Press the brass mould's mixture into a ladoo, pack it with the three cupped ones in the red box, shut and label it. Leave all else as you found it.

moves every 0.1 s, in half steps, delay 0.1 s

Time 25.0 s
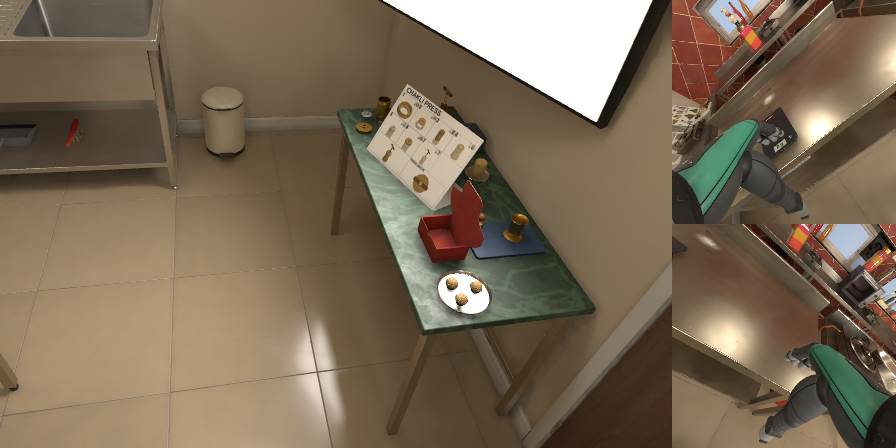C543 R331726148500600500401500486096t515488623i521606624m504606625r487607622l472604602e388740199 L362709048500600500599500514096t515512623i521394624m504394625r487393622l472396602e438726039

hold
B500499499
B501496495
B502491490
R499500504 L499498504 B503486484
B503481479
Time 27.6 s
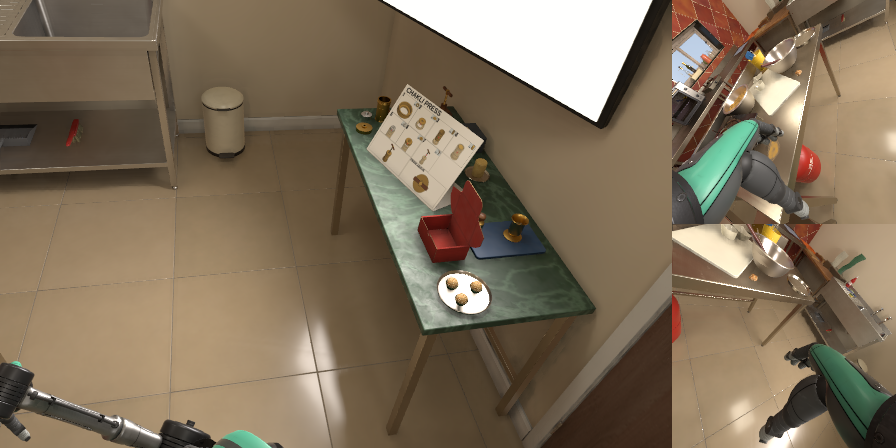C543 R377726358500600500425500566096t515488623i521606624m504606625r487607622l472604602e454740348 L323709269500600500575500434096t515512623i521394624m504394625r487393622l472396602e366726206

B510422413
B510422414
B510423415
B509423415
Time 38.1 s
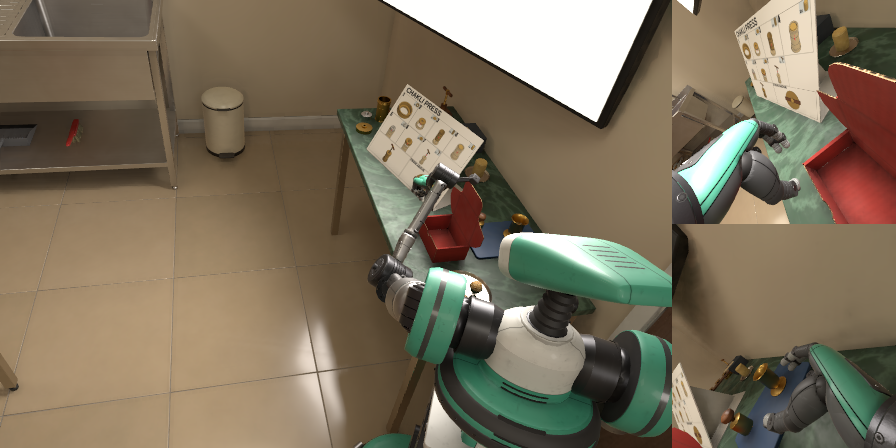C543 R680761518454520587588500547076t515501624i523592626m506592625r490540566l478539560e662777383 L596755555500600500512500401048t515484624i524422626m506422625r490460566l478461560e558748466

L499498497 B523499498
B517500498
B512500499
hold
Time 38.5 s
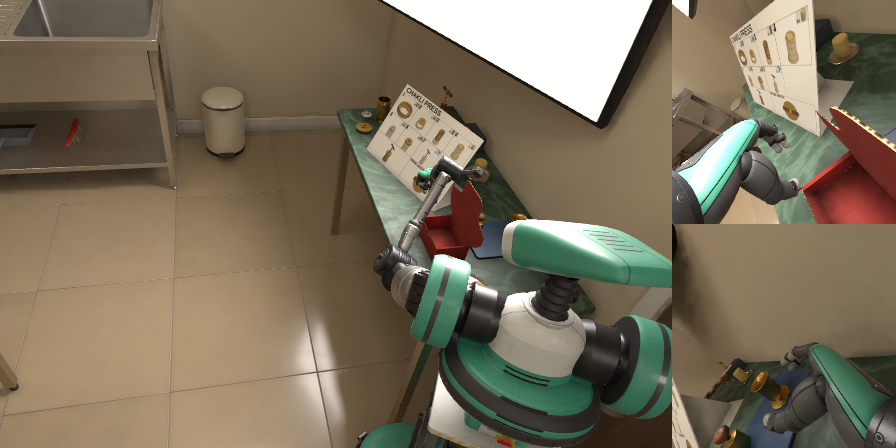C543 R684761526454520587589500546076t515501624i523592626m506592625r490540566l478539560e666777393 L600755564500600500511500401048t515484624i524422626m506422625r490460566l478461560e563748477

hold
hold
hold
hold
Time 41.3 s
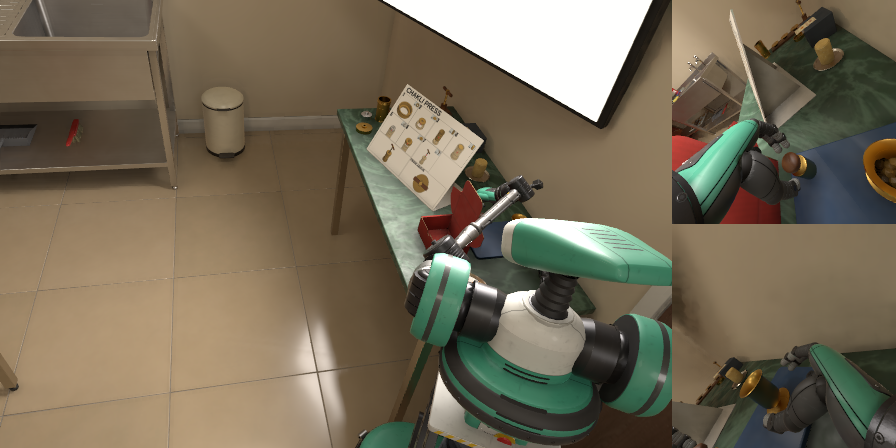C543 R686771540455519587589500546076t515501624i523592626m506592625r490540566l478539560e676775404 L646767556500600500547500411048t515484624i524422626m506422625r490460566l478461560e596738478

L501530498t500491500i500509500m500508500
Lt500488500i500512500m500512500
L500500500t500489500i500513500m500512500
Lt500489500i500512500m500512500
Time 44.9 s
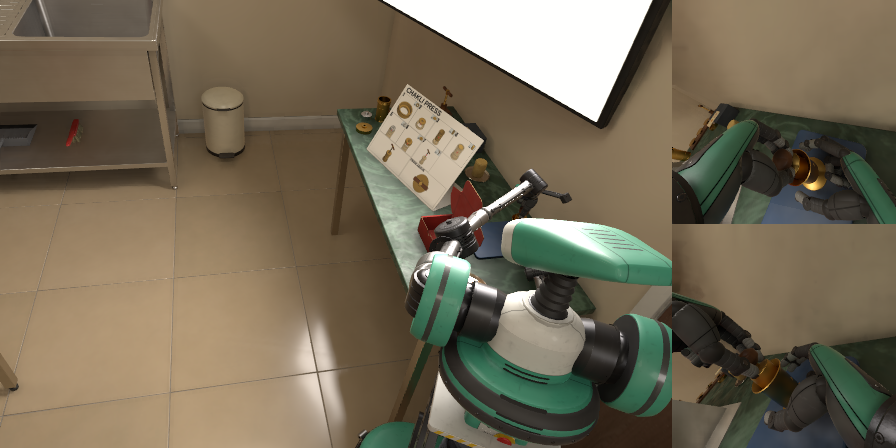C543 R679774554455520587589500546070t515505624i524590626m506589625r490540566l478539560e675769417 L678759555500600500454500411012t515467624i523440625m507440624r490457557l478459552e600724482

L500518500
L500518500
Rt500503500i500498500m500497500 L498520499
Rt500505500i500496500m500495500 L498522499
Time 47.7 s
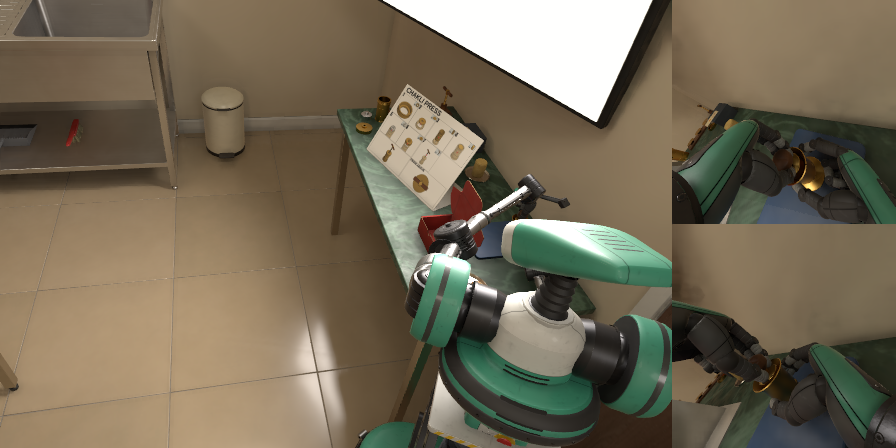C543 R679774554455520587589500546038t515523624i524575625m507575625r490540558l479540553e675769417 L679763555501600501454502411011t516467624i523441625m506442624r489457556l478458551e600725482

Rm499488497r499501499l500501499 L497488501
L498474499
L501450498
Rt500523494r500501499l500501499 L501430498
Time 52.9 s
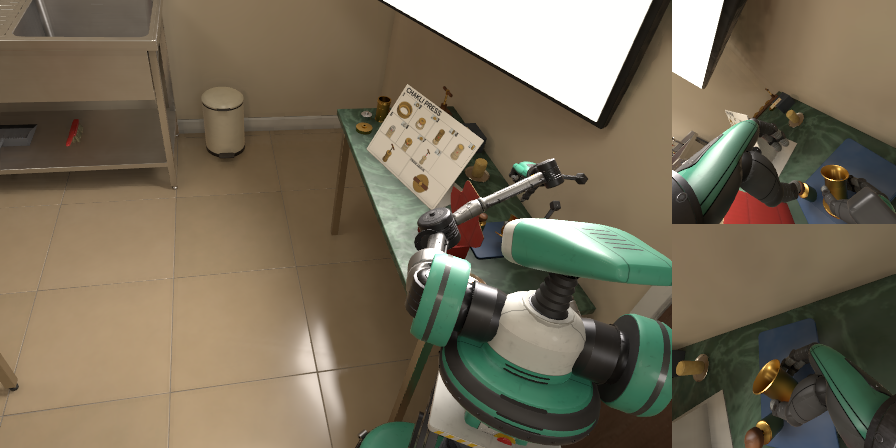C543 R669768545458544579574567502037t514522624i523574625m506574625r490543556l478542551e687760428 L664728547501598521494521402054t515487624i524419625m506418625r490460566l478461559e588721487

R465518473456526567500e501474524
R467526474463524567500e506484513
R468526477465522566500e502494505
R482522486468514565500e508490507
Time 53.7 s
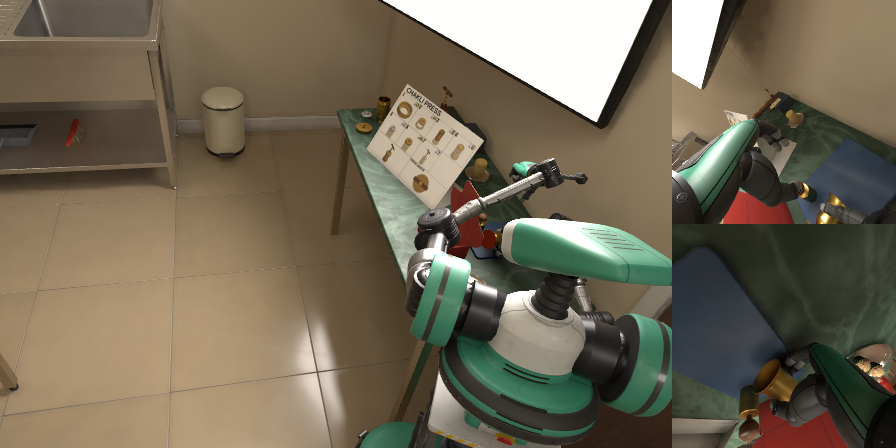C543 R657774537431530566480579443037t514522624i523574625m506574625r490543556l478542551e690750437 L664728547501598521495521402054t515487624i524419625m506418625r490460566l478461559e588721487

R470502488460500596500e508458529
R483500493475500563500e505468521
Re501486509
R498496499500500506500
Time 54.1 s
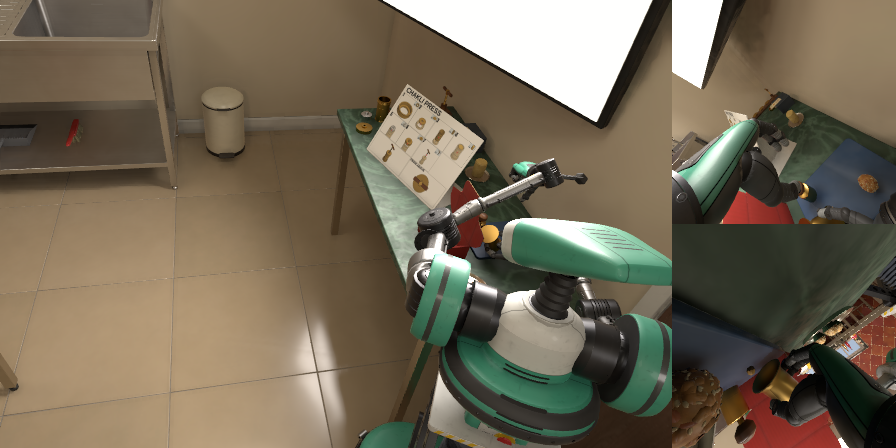C543 R653773536422509562450550430037t515522624i523574625m506574625r490543556l478542551e691744441 L664728548501598520495520402054t515487624i524419625m506418625r490460566l478461559e588721487

R498498499
hold
hold
hold
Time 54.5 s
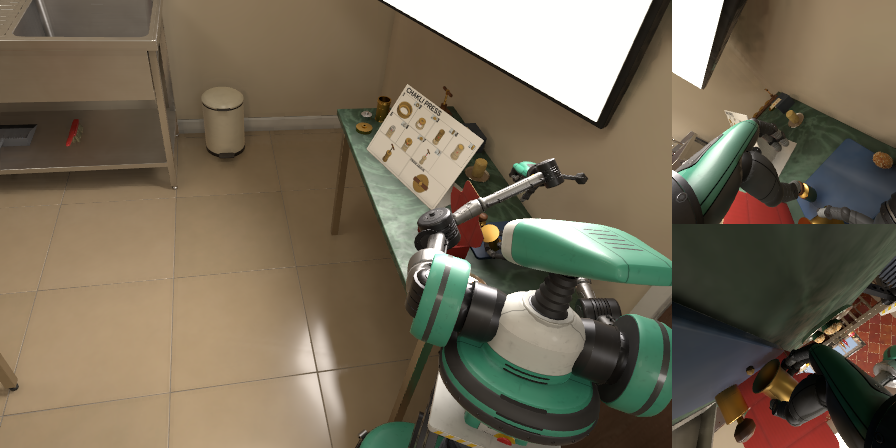C543 R653773536422508562449550430037t515522624i523574625m506574625r490543556l478542551e691744441 L664728547501598520495520402054t515487624i524419625m506418625r490460566l478461559e588721487

hold
hold
hold
hold
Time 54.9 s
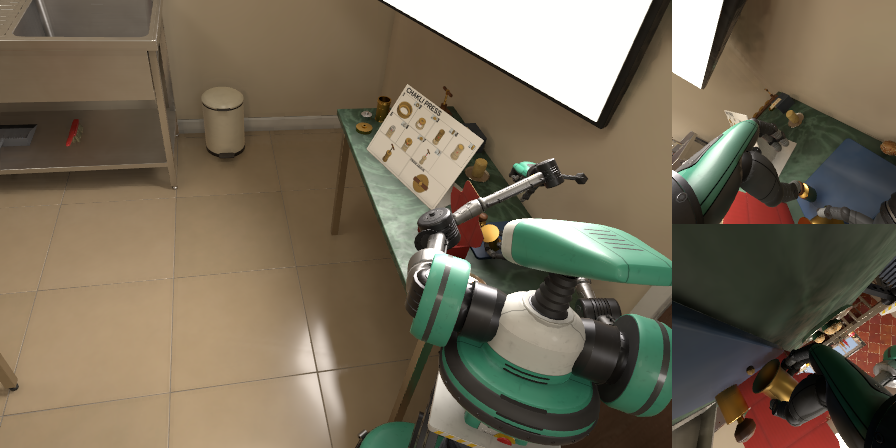C543 R653773536422508562449550430037t515522624i523574625m506574625r490543556l478542551e691744441 L664728547501598520495520402054t515487624i524419625m506418625r490460566l478461559e588721487

R495486496 L469484492497508501500
R490472494 L434468487496518500500
R484458492 L403460483492528499500
R480452492501500496500 L390462480487536499500
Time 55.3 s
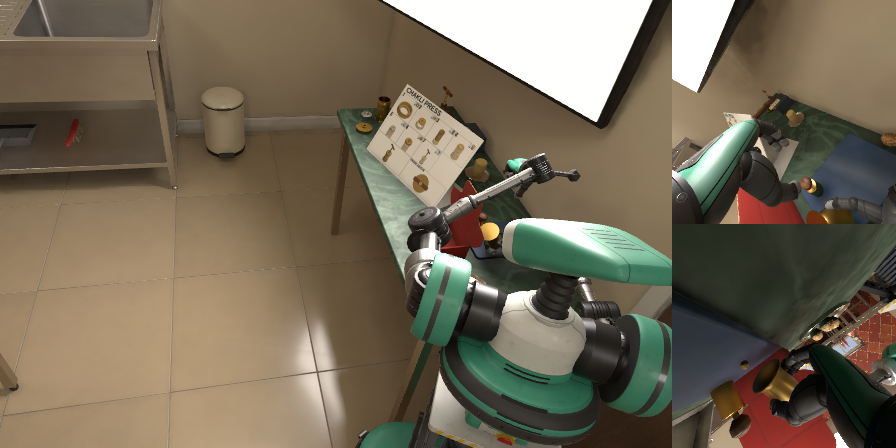C543 R651768535422508562449550430037t515522624i523574625m506574625r490543556l478542551e691746440 L653723545503598517483518403054t515487624i524419625m506418625r490460566l478461559e577723489

R491466496515500484500 L383468482485544500500e389508497
R507484505528498472500 L381476481483550500500
R523494513541496462500 L379490480485552500500
R531494519547498458500 L376506481487552501500
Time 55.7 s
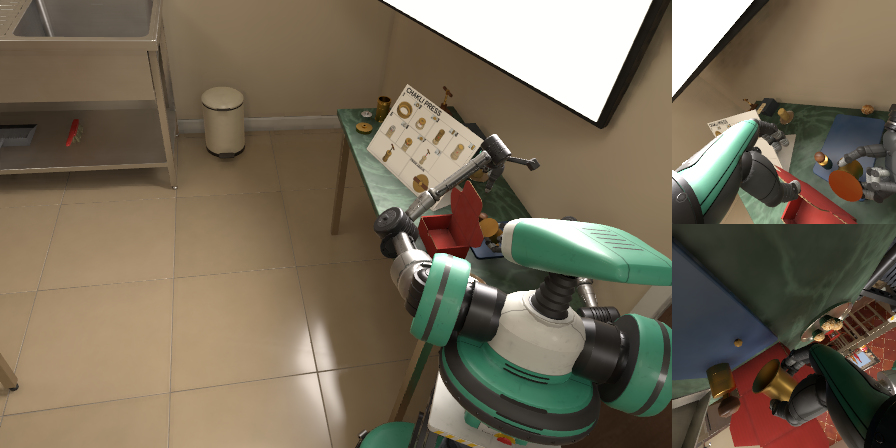C543 R651764535423510563458565437037t515522624i523574625m506574625r490543556l478542551e692748438 L632718541507600507456509411054t515487624i524419625m506418625r490460566l478461559e560724488

R534496522550500455500 L376520483490550503500
R532498523550502455500 L378532482494546504500
R532498523550504455500 L383544482498540506500
R530498523551506453500e528518472 L388552484500536504500
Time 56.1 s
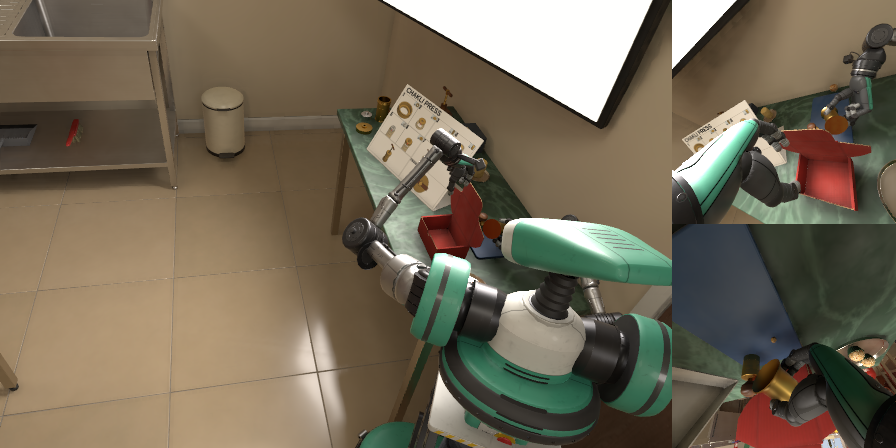C543 R659764541427511568488595471037t515522624i523574625m506574625r490543556l478542551e698751433 L604725537505600500426504432054t515487624i524419625m506418625r490460566l478461559e535730477

R527498524549506453500 L396558485502530505500
R525500523546506449500 L403562485502526507500
R523500522544506449500 L415558486500520506500
R520502521542506448500 L425554488499516504500
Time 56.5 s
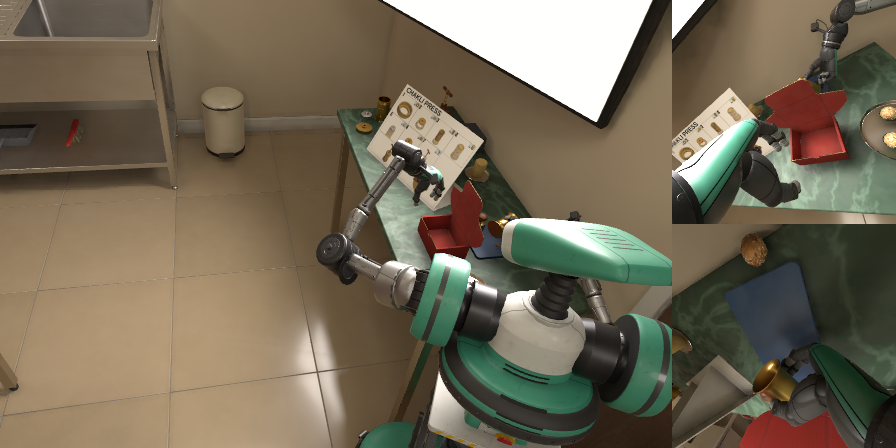C543 R664764546434512574523597504037t515522624i523574625m506574625r490543556l478542551e702754428 L584737534502600500415502448054t515487624i524419625m506418625r490460566l478461559e520732464

R521502519538508446500 L435546490499512502500
R519506518537508444500 L444538491499508502500
R518508516536506441500 L465522495499504502500
R516510513534504440500e504508491 L488508497499502502500
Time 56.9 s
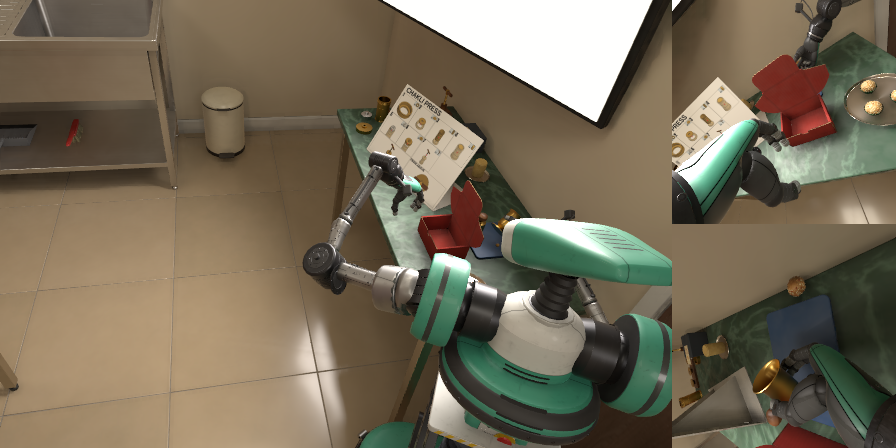C543 R668765550442515580555580525037t514522624i523574625m506574625r490543556l478542551e703756426 L573745532501600500412501453054t515487624i524419625m506418625r490460566l478461559e515732458

R516512513532502442500
R516514513532500442500
R513514510532498442500 L500498500
R512514507532498442500
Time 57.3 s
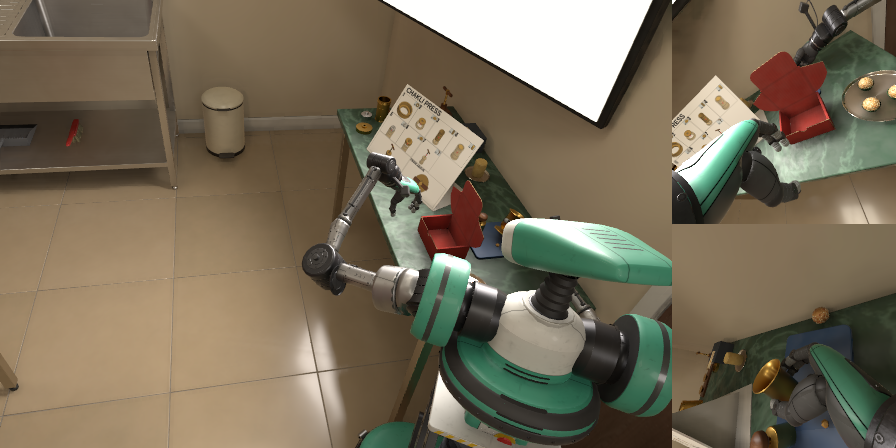C543 R672768553450520584584536541037t514522624i523573625m506574625r490543556l478542551e703758423 L573745533500600500411500454054t515487624i524419625m506418625r490460566l478461559e514732457

R511512504529498447500e469526486
R507514503526498456500
R504518500515500474500
R501520498506500490500
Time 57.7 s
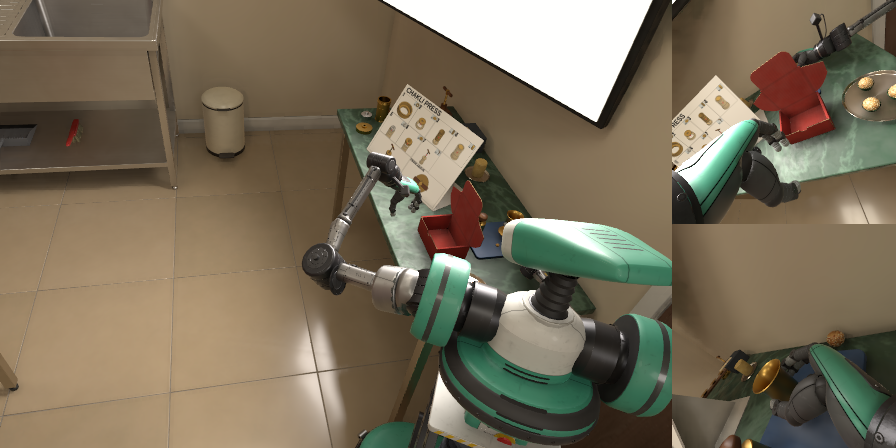C543 R674771554454520587589502546036t514522624i523573625m506573625r490543556l478542551e699762421 L573745533500600500411500454054t515487624i524419625m506418625r490460566l478461559e514732457

R501516498
R500512500t503525493i499487497m500488496
R502506501t501509498i500495499m500496499
Rt500499500i500501500m500501500
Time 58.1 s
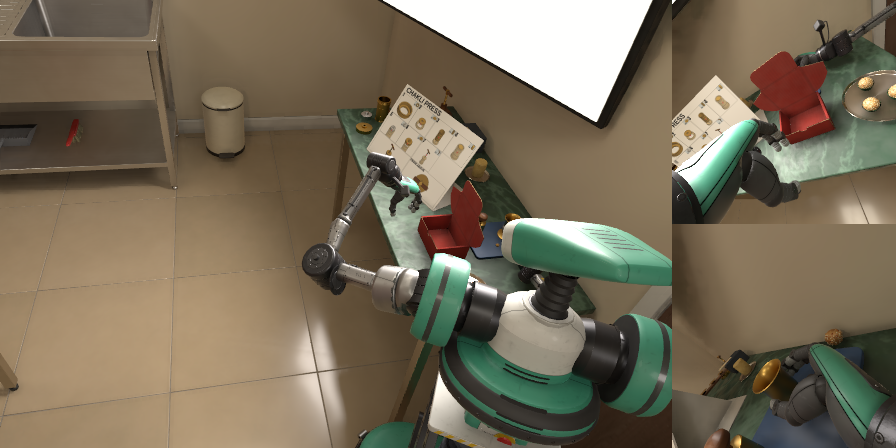C543 R674774554455520587589500546037t515522624i523573625m506573625r490543556l478542551e696763420 L573745533500600500411500454054t515487624i524419625m506418625r490460566l478461559e514732457

Ri500501500
Rt499499500i500502500m500502500
Rt500498500i500502500m500502500
Rt500494500i500505500m500505500r500499501l500499501
Rt500488500i500510500m500510500r500498504
Rt500486500i500513500m500513500r500499503l501498505
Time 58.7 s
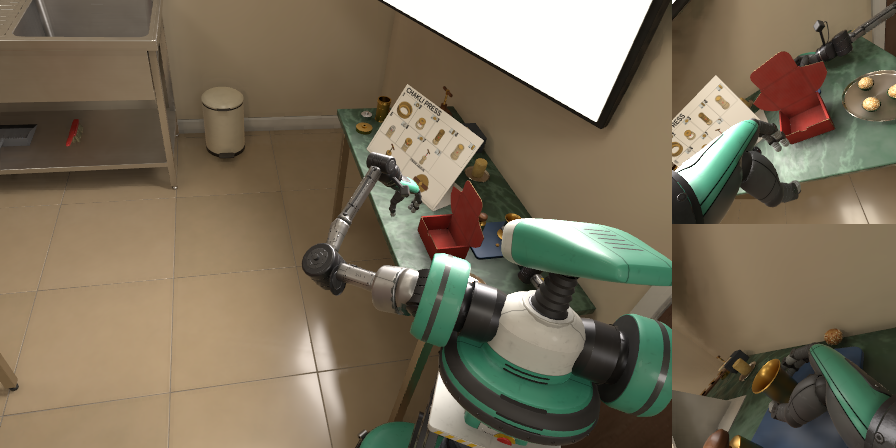C543 R674774554455520587589500546048t514516624i524579625m506579626r490542557l478542551e696763420 L573745533500600500411500454054t515487624i524419625m506418625r490460566l478461559e514732457

Rt500491500i500509500m500509500r500499507l501499503
Ri500504500l501499506
Rt501499500
Rr500500502l500499504
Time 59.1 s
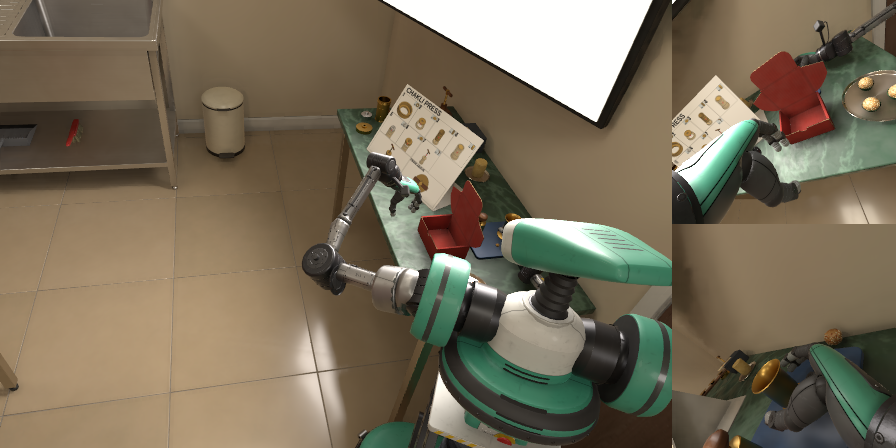C543 R674774554455520587589500546070t514505625i524589626m506589626r490540563l479540556e696763420 L573745533500600500411500454054t515487624i524419625m506418625r490460566l478461559e514732457

hold
Rr500500501
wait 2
R510488480
R520476461
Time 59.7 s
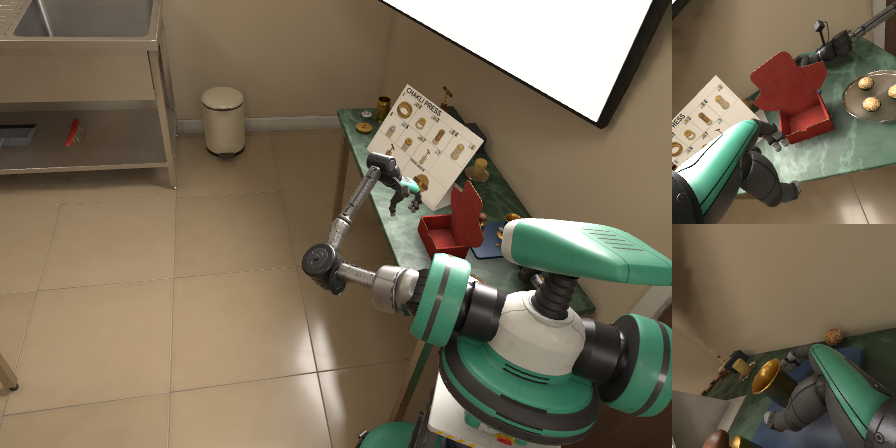C543 R674774554455520587589500546071t515504624i524590626m506589626r490540566l479539560e697764419 L573745533500600500411500454054t515487624i524419625m506418625r490460566l478461559e514732457

R527462448e534514451
R529452449501502496500t500502500i500498500m500497500
R526462461500506472500t500508500i500492500m500492500
R523476475499512448500t500503500i500499500m500499500
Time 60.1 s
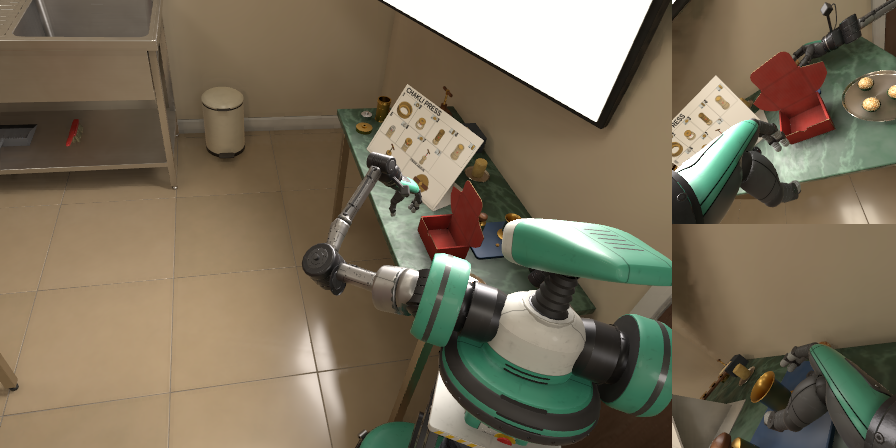C543 R680766544457521588589497545068t515505625i524588626m506588626r490540566l479539560e705765410 L573745532500600500411500454054t515487624i524419625m506418625r490460566l478461559e514732457

R519488484500520435500t500513499i500495500m500494499r500500499l500500498e506498500
R518492488502528434500t500502500m500496500r500500501l501500500e493500508
R514494491502532436500t500503500i500496500m500495500r500500501e481502516
R513496494499534437500t500502500m500499500l500500501e476500523
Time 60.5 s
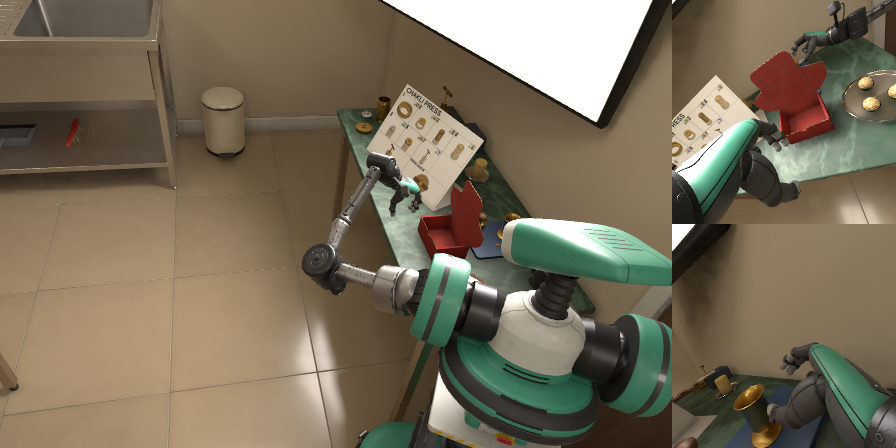C543 R684764541480534592586462533053t515515624i524583626m506582625r490540565l479539559e705765411 L573745533500600500411500454054t515487624i524419625m506418625r490460566l478461559e514732457

R512498498496536440500t501515498i500494499m500494498r500500498l500501499e470496531
R510498502491538441500t499500500i500498500m500499500r500500499l500501500e466494538
R509496506486540443500t499496500i500499500l500500501e462490543
R509496510478538446500r500500501l500499501
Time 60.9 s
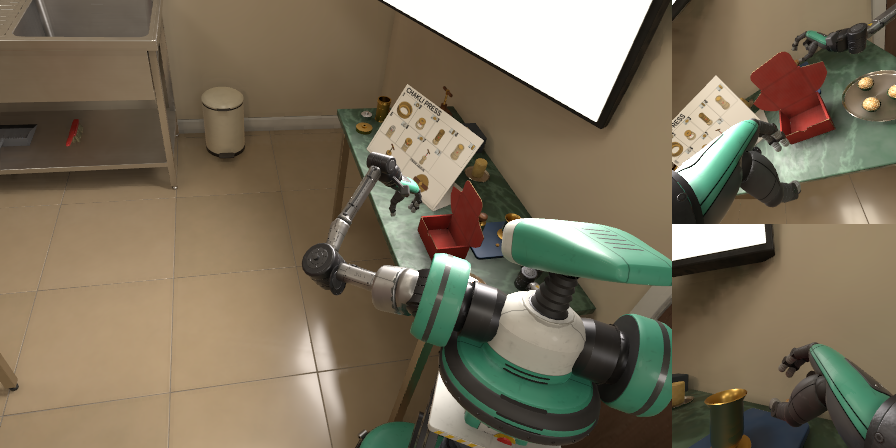C543 R688764540520538591568428515041t516522624i524578625m506577624r490540565l479540559e699765416 L573745533500600500411500454054t515487624i524419625m506418625r490460566l478461559e514732457

R509496514468534451500t500497500
R510498517455530456500
R511498521445518465500
R510498523437506475500
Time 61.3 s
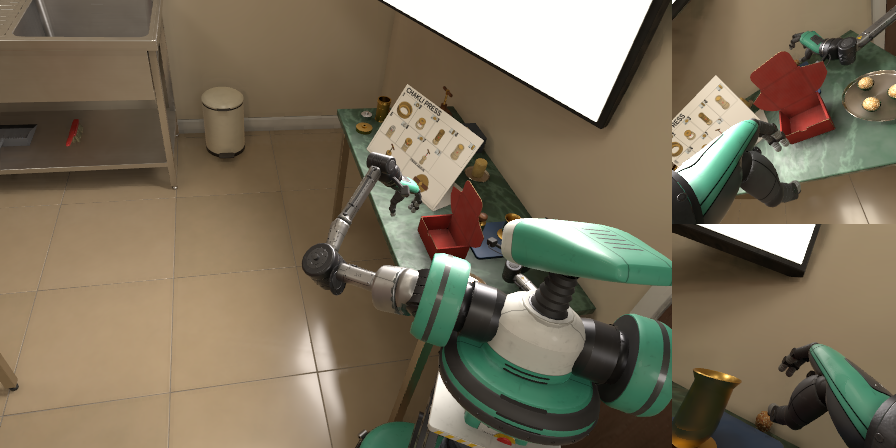C543 R692763542558544569539411524050t515515624i524579625m506579625r490540566l479539560e691760426 L573745533500600500411500454054t515487624i524419625m506418625r490460566l478461559e514732457

R511500521434492482500
R509502521433480489500e526482510
R510504519436472494500e535478510
R510506519438464495500
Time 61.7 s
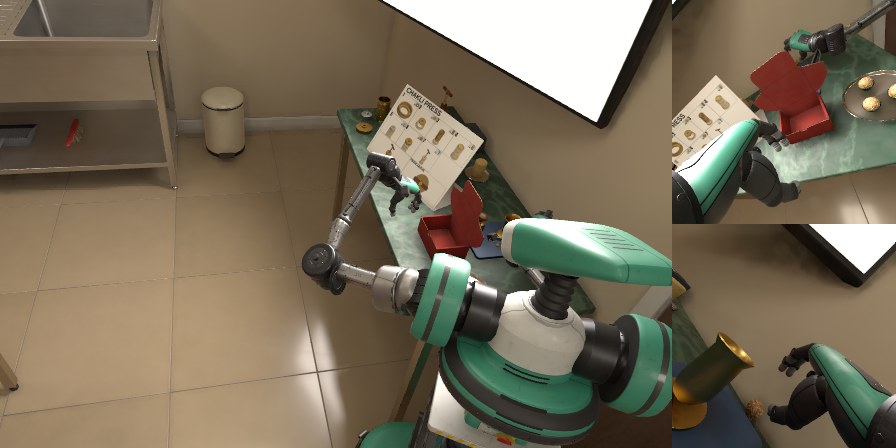C543 R694765547560564548525428565050t515514624i524579625m506579625r490540566l479539560e695757429 L573745533500600500411500454054t515487624i524419625m506418625r490460566l478461559e514732457

R510508517441458496500
R511510515448456495500
R512514513455458493500
R515518512461462491500
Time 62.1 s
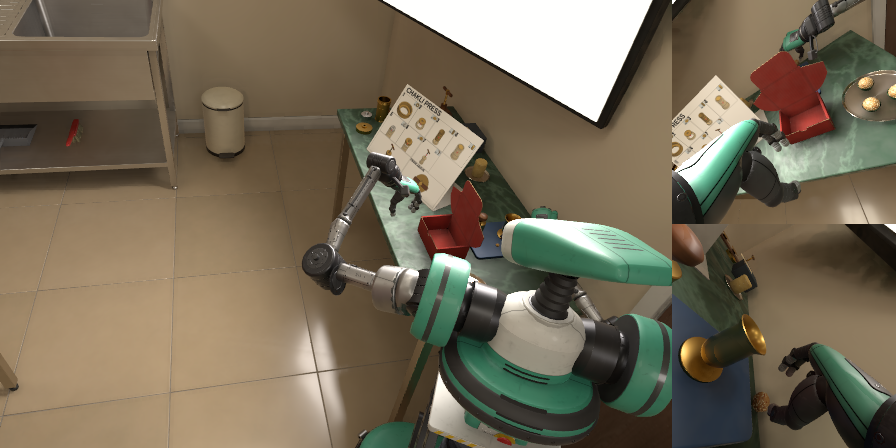C543 R696767549552577536503456590050t515514624i524579625m506579625r490540566l479539560e701752431 L573745533500600500411500454054t515487624i524419625m506418625r490460566l478461559e514732457

R515520510467468487500
R516522508474474483500
R509514504485484488500
hold
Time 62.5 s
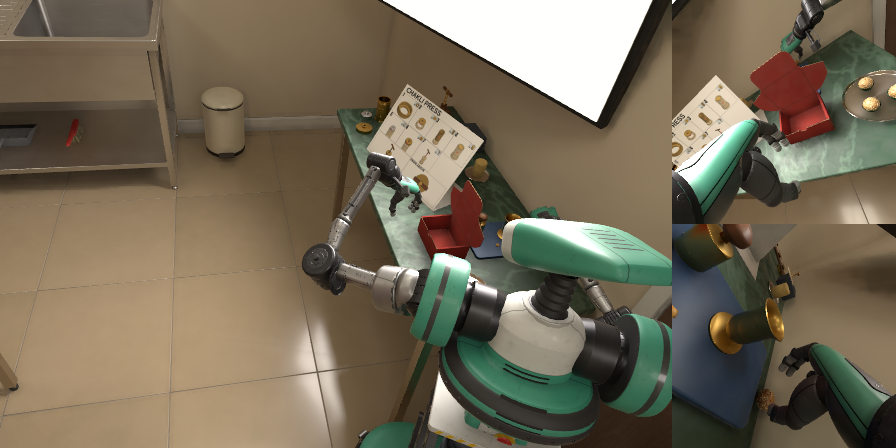C543 R699772552553580528477482596050t515514624i524579625m506579625r490540566l479539560e705745435 L573745533500600500411500454054t515487624i524419625m506418625r490460566l478461559e514732457

hold
R500500500
hold
R504504501
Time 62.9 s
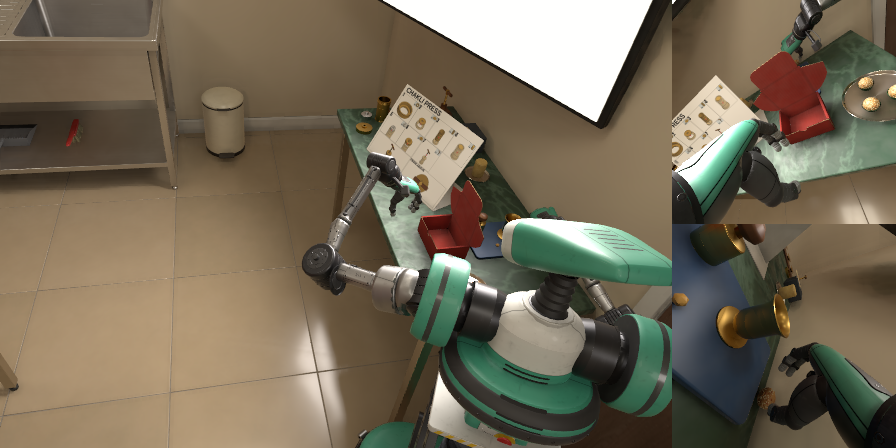C543 R699772552554580528476483596050t515514624i524579625m506579625r490540566l479539560e705745435 L573745533500600500411500454054t515487624i524419625m506418625r490460566l478461559e514732457

R523524503
R540544503
R539546505
R523532507
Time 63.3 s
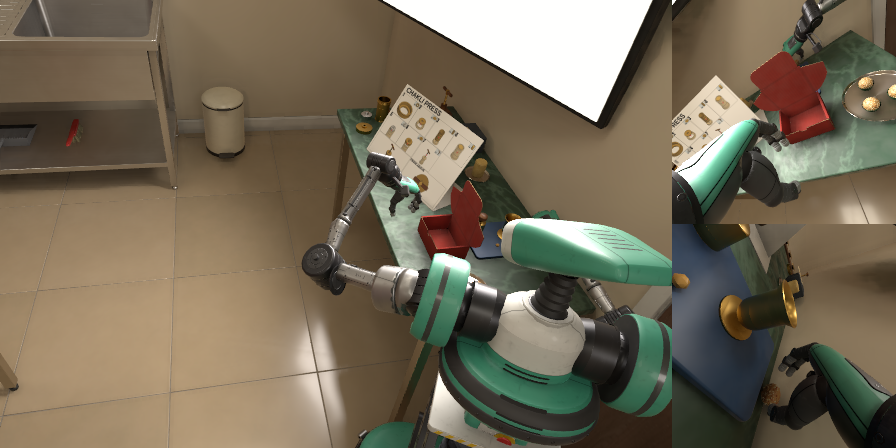C543 R704779552554580527476483596050t515514624i524579625m506579625r490540566l479539560e705746434 L573745533500600500411500454054t515487624i524419625m506418625r490460566l478461559e514732457

R512518507
R507512505
R503504503
hold
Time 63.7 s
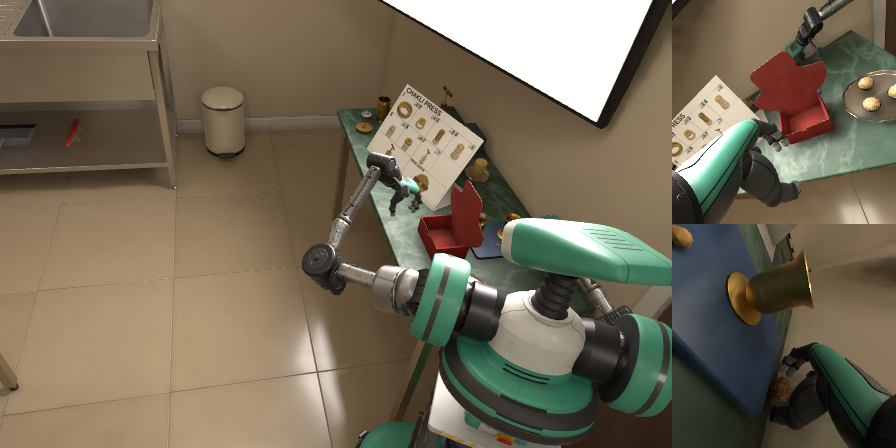C543 R707783554554580528476483596050t515514624i524579625m506579625r490540566l479539560e704746434 L573745533500600500411500454054t515487624i524419625m506418625r490460566l478461559e514732457

hold
Rt500503500i500497500m500497500
Rt500505500i500495500m500495500
Rt500505500i500495500m500495500
Rt500504500i500495500m500495500
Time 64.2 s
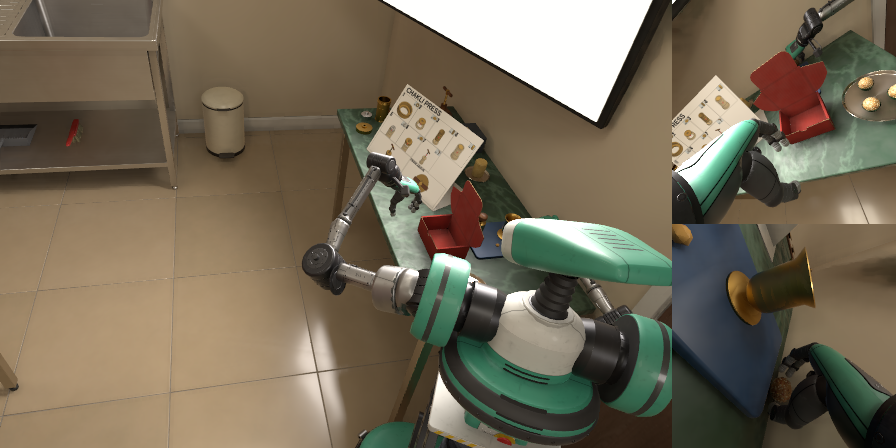C543 R707783554554580528476483596043t515518624i524576625m506575625r490540566l479539560e704746435 L573745533500600500411500454054t515487624i524419625m506418625r490460566l478461559e514732457

Rt500504500i500495500m500495500
Ri500495500m500495500
Rt500504500i500495500m500495500
Rt500504500i500495500m500495500
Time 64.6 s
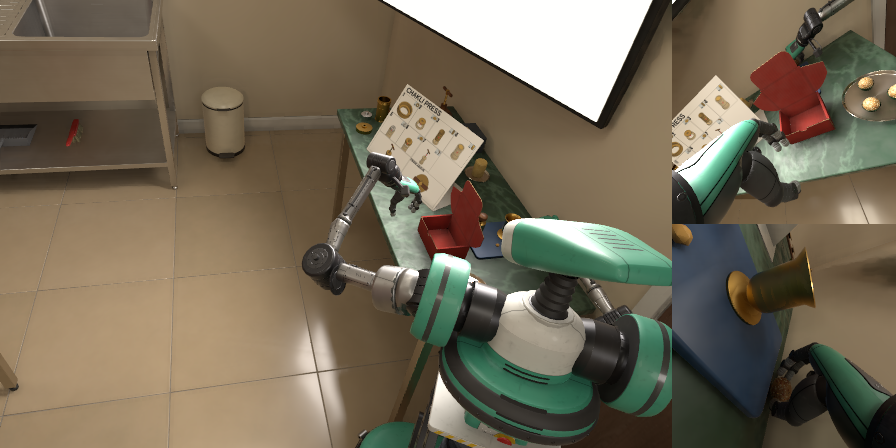C543 R707783554554580528476483596034t515522624i524570625m506570625r490540566l479539560e704746435 L573745533500600500411500454054t515487624i524419625m506418625r490460566l478461559e514732457

Rt500504500i500495500m500499500
Rt500499500i500495500
Rt500501500i500499500m500499500
Rt500506499i500498499m500496499r500500499l500501499
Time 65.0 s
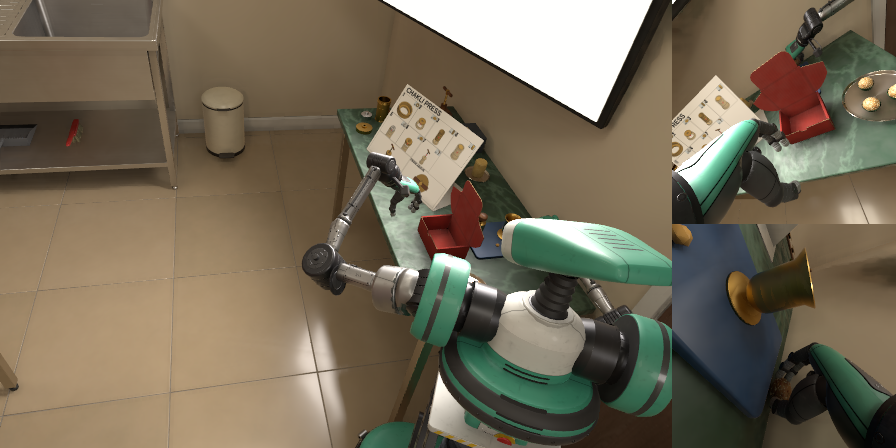C543 R707783554554580528476483596029t515522625i524564626m506568626r490540566l479539560e704746435 L573745533500600500411500454054t515487624i524419625m506418625r490460566l478461559e514732457

Rt501510499i499498499m500495499r500500497l501500497
Rt501509498l501500497
Ri499496499r500500497l501500497
Ri500496499m500495498r500500497l500500497
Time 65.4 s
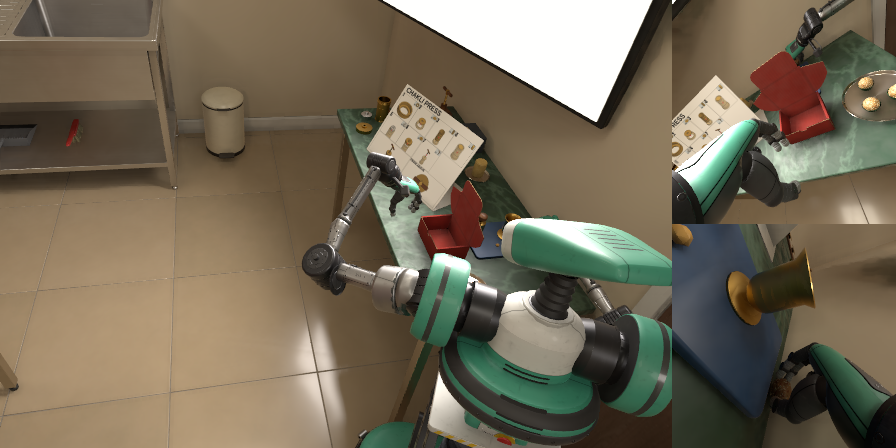C543 R707783554554580528476483596027t515524625i523565625m506568626r490540564l479539557e704746435 L573745533500600500411500454054t515487624i524419625m506418625r490460566l478461559e514732457

R498492499t500507499r500500497
R497484497r500500497l500500498
R495470496
R492460493
